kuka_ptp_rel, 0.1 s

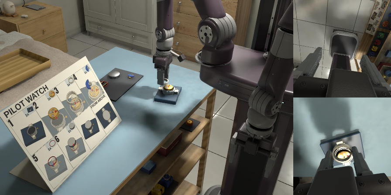R joints 108 33 28 122 -3 -3 -25, -19 -443 82, 0 -1 -100, -98 -17 0, 47. L joints -23 23 27 115 0 14 23, 342 70 140, 0 0 -100, 0 -100 0, 94. Torso joints 815. Base. Camera 1075 197 827, -69 -46 -56, -55 83 0

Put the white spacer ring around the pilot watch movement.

R: PTP_REL {A1 0.86, A2 -0.05, A3 0.70, A4 0.70, A5 0.16, A6 -1.34, A7 -1.03}
R: GRIP(36.8)
L: PTP_REL {A1 -0.03, A2 0.02, A3 -0.01, A4 -0.02, A5 -0.03, A6 0.02, A7 0.06}
